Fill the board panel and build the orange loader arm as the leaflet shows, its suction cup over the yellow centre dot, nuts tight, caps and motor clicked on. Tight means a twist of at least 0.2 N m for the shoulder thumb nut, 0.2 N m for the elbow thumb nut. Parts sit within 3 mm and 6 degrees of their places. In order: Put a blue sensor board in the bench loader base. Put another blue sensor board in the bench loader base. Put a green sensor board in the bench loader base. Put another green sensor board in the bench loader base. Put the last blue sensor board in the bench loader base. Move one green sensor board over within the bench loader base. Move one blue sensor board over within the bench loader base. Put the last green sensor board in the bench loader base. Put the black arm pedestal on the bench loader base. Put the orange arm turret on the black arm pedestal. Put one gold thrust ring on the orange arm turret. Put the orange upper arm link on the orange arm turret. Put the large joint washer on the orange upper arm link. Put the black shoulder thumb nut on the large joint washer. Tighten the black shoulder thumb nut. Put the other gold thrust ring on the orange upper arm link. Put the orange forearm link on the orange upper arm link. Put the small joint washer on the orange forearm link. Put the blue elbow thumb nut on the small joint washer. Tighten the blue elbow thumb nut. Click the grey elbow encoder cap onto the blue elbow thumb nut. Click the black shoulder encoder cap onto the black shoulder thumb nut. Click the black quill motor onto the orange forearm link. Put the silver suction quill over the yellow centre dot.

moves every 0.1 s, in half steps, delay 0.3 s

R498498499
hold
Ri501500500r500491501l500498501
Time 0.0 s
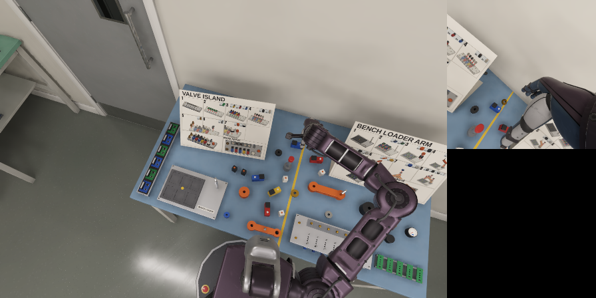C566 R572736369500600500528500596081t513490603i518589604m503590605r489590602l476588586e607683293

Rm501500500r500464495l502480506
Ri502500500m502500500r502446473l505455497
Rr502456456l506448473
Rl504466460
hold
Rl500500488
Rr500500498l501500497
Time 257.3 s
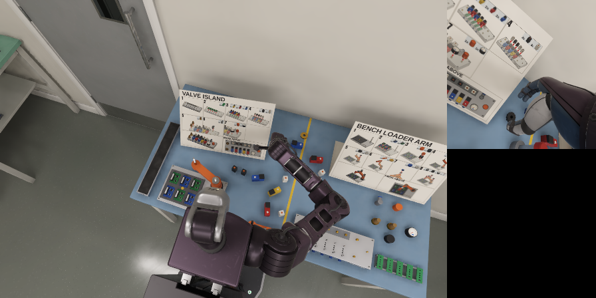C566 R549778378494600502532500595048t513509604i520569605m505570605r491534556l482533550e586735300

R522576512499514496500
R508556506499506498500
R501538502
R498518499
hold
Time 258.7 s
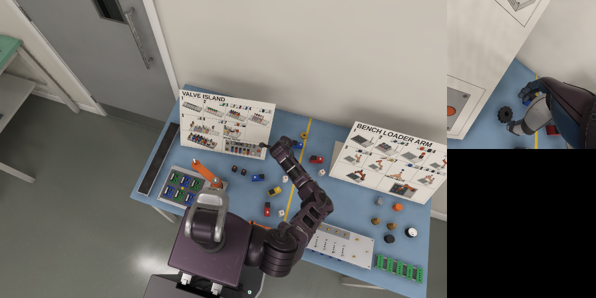C566 R560800384500600500552500586048t513509604i520569605m505570605r491534556l482533550e576743303

hold
R498516499e497500503
R498536499e490506503
R498548499
R498548499
R498538499
R498524499
R498512499
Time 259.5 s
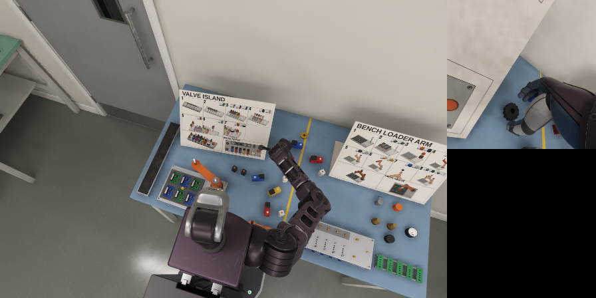C566 R560808384500600499552501585048t513509604i520569605m505570605r491534556l482533550e574744304

R498504499
hold
hold
hold
Rt500505500i500495500m500495500
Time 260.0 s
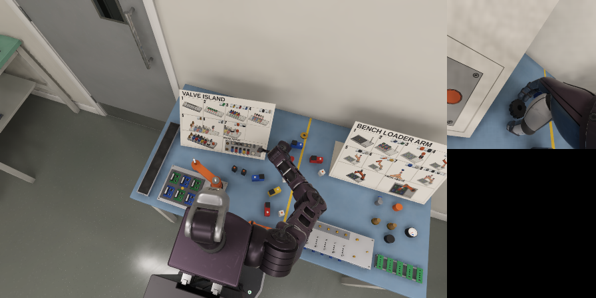C566 R560813384500600500552500585048t513509604i520569605m505570605r491534556l482533550e571746304

hold
Rt500505500i500495500
Rt500504500i500495500m500495500
Rt500504500i500495500m500495500
Rt500504500i500495500
Rt500504500i500495500m500496500
Rt500504500i500498500m500496500
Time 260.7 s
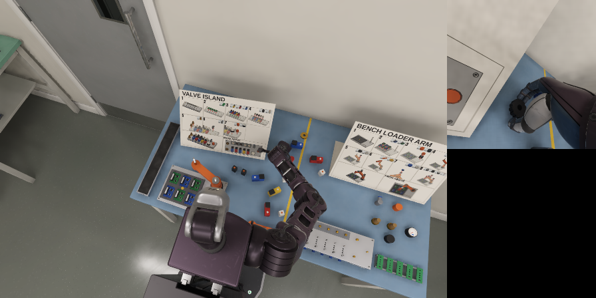C566 R560813384500600500552500585035t513515604i520562605m505563605r491534556l482533550e571746304

Rt500499500i500501500m500495500
Rt500504499i500497499m500499499
Rt501513497i500493498m500496498r500500498l500500498
Rt501517496i499492498m500495498l501500498
Rr500500497
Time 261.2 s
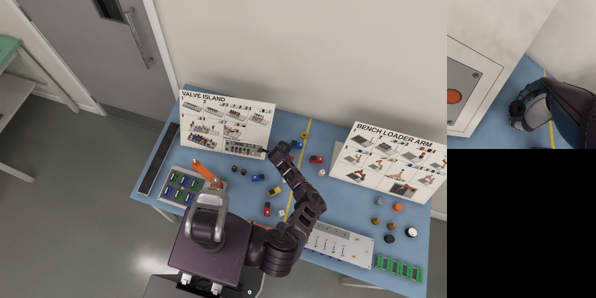C566 R560813384500600500552500585030t513516605i520560605m505559605r491534556l482533550e571746304

Ri499492499m500493498l501501498
Rr500500498l501500498
Rt501515497r500500498
Rr500500498l500500498
R498494499t501516496i499491498m499492498r500500498l500500498
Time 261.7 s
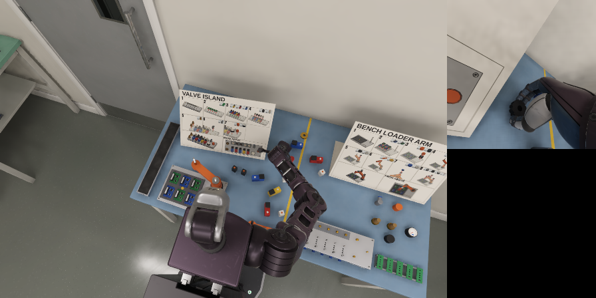C566 R560813384500600500552500585027t513519604i520558605m505559605r492534553l482533548e571746304

R498474499t502517496r500500498
R498448499r500500498l500500498
R493418496500494500500t502518495i498491497m500492497r500501498
R485400492500486500500t502519495i498490497m500491497e546464494
R475398487500474500500t502520494r500501499l500501499e548458492
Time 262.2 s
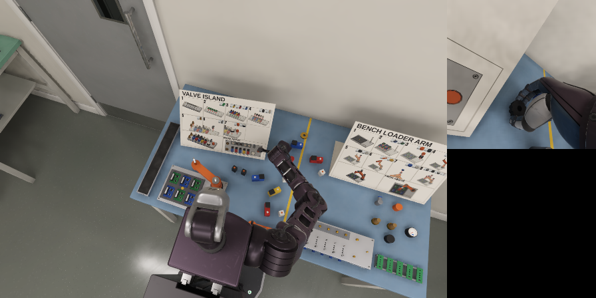C566 R560809384500600500552500585027t513519604i520558606m505559605r492534550l482533545e573745303

R467410481500466500500r500501499e543462491
R462428478500462500500e536468489
R462446478500460500500l500501499
R462460478498458501500
R462470478498460501500
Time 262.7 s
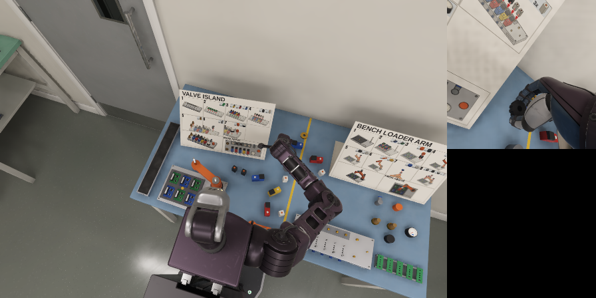C566 R555786381500600501535499594026t513519604i520558605m505559605r492535548l482534543e584736301

R462478478500460500500
R462484478500460500500
R464488478500460500500
R462490478500460500500
R463492480500460500500
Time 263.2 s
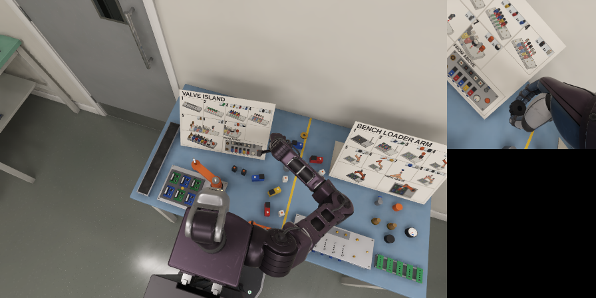C566 R547778376500600500503500600026t513519604i520558605m505559605r492535547l482535543e588732299

R463492480498462501500
R462492478498462501500
R462494478500460500500
R464494478500460500500
R462492478500460500500
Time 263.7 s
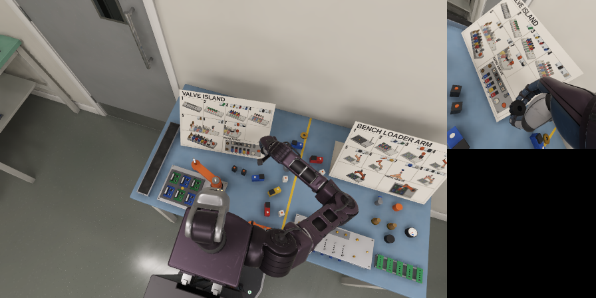C566 R538776371500600500468500595026t513519604i520558605m505559605r492535547l482535543e590730299

R462492478500460500500e502482512
R462492478498460501500
R462494478498462501500
R463494480500462500500
R463492480500460500500
